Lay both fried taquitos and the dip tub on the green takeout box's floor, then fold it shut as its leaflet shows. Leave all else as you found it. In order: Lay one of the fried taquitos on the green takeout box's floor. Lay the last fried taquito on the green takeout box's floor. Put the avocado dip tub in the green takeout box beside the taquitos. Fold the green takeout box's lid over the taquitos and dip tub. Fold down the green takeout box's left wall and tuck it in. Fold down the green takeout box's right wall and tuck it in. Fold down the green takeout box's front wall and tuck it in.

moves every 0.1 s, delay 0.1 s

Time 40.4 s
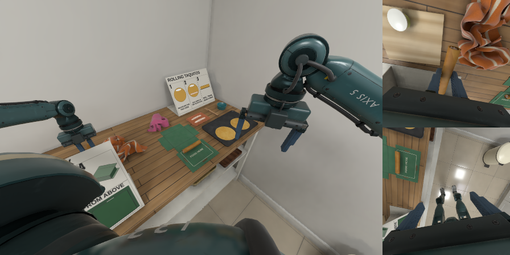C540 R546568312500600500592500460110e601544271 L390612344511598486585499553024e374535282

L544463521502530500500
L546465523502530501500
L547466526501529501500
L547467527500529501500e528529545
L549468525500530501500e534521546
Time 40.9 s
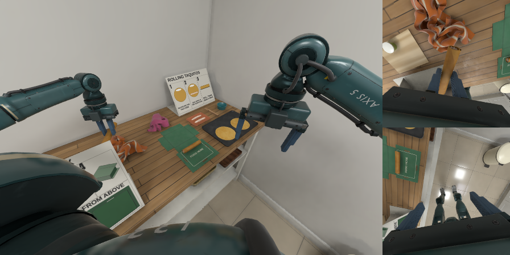C540 R546568312500600500592500460110e601544271 L414593355501599485600499502024e383548299

L551470523500530501500e537507544
L553478522499530501500e539492542
L554485522498530502500e541485538
L555494520498530502500e541480533
L557503518498529501500e542479529
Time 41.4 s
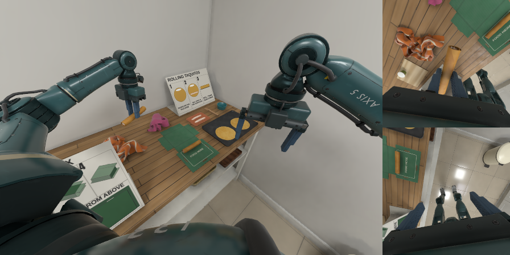C540 R546568312500600500592500460110e601544270 L442580367490598485586501449024e404545320

L557511516498524500500e544482524
L558518513498519500500e546493521
L557525511499511500500e549504519
L557531508
L555533503
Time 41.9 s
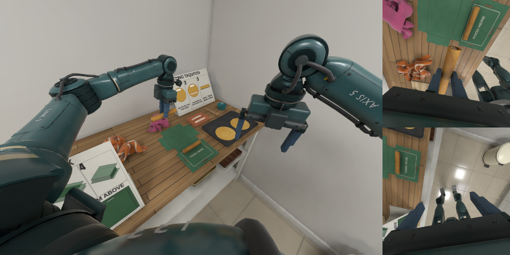C540 R546568312500600500592500460110e601544270 L472589374484598486563499423024e429543331

L553535497
L549539490
L545543483
L541546478e525520498
L537547476
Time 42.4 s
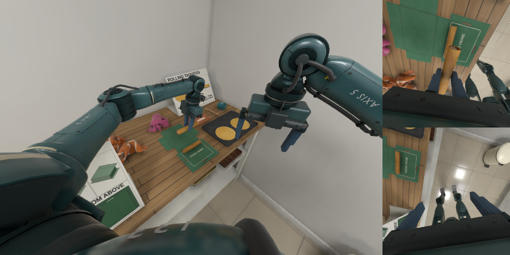C540 R546568312500600500592500460110e601544270 L498609370484598486563499423024e448553332

L532546478
L528543481
L519537486
L511529491
L505517496
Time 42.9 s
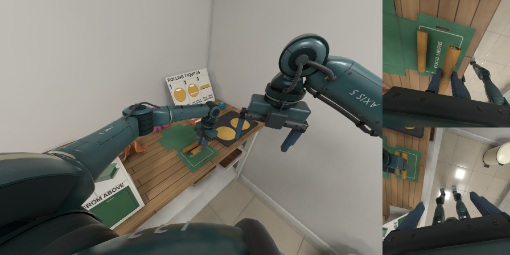C540 R546568312500600500592500460110e601544270 L512632360484598486564499423024e459564329

hold
hold
hold
hold
L499510500
L499519499
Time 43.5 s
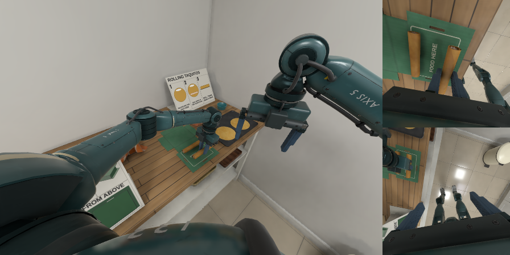C540 R546568312500600500592500460110e601544270 L513635359485598486564499423024e460565328

L499522498
L499517499
L498512500
L499508500
L500504500
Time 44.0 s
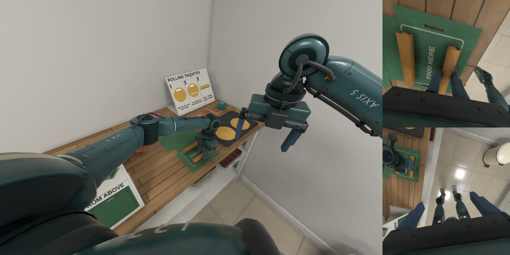C540 R546568312500600500592500460110e601544270 L513644359484598486564499423024e461569326

hold
hold
L500500500500500500515
hold
hold
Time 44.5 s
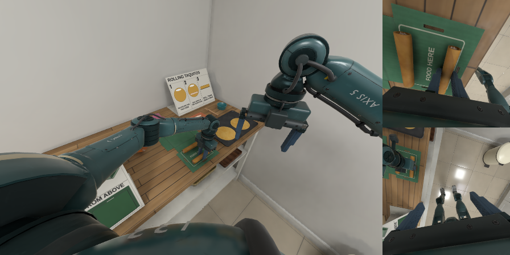C540 R546568312500600500592500460110e601544270 L513644359485598486564499423033e461569326

hold
L500497500
L500483501
L498466503
L489452506
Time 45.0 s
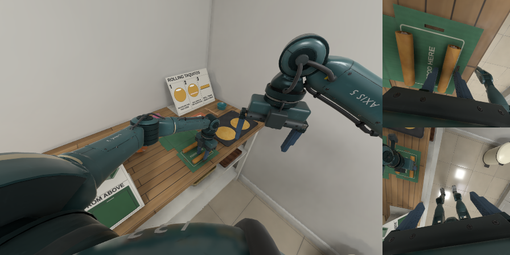C540 R546568312500600500592500460110e601544270 L513640359485598486564499423039e459566328

L478446508
L467447510499500501500
L459452509498500502504e465475506
L452461507498500503500e460477502
L445469504497500503506
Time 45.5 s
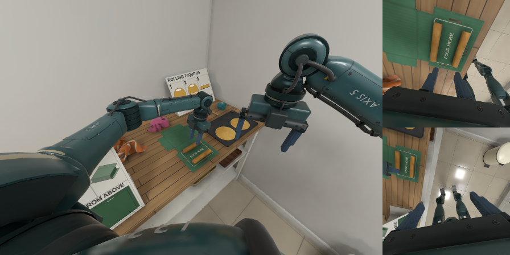C540 R546568312499600500592501460110e601544270 L497613363483598485564499423043e441554332

L440477500496500504500
L436482496496500504505
L434491492497500504500
L434498490497500504506
L433504487497500504500
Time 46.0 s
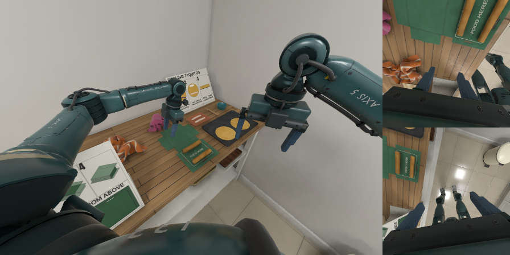C540 R546568312499600500592501460110e601544270 L464604362477595481564499423058e415550325

L432506486497499504505e455496475
L432507486497499504500e458493473
L433507486497500504505
L434508487497500504500
L434509488496500504505
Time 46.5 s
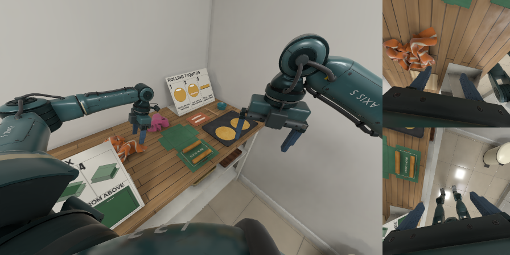C540 R546568312500600500592501460110e601544270 L429607355471593476564500423070e393548311

L435513488496500504500
L437516486497500503500
L438517484498500503500
L437517483498500504500
L437519483497500504500
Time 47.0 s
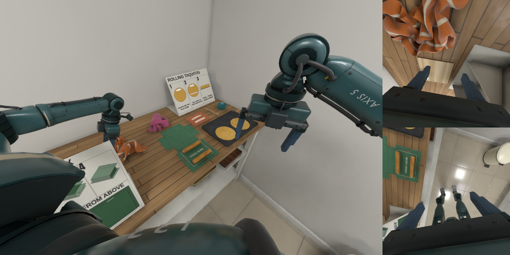C540 R546568312500600500592501460110e601544270 L395615347466589470564499423075e381546297

L437521485497500504504
L439522485
L441521485500500501497
L445519485
L450517487
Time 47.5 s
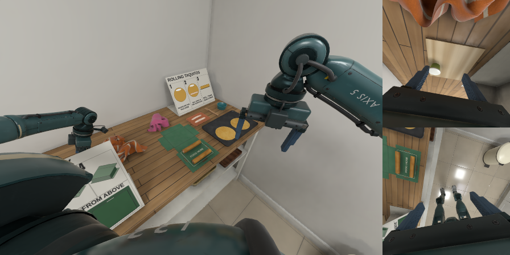C540 R546568312500600500592501460110e601544270 L362626339462587467564499423079e377545290

L460514488500500500507
L470509489
L484504493
hold
hold
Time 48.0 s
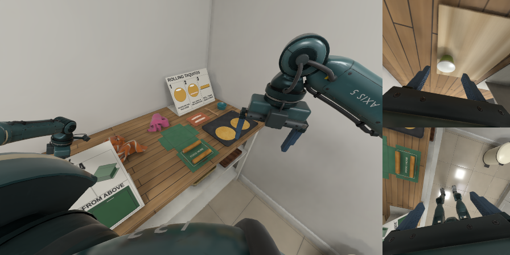C540 R546568312500600500592501460110e601544270 L346631334462587467564499423076e377545288

hold
hold
hold
L496509499
L493518497
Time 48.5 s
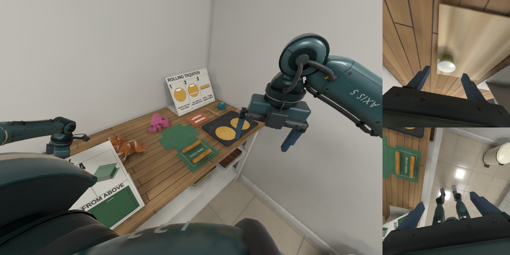C540 R546568312500600500592501460110e601544271 L345632334462587467564499423076e377545289

L493520495
L494517494
L495513494
L495510495
L497505497
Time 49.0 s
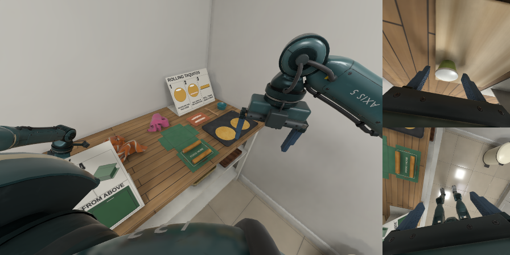C540 R546568312500600500592501460110e601544270 L342641331462587467564499423076e378548291

L499502499
hold
L500500500500501500469
hold
hold
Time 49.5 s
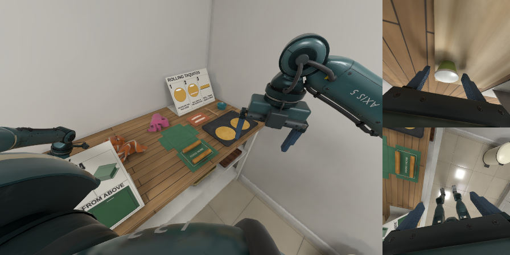C540 R546568312500600500592500460110e601544270 L342641331462587468564499423076e378548291

hold
hold
hold
hold
hold
hold
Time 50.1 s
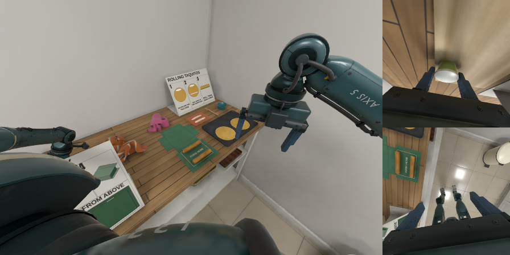C540 R546568312500600500592500460110e601544270 L342641331462587468564499423051e378548291

hold
L500499500
L500493500500500500494
L501487500
L501482499
L501479500
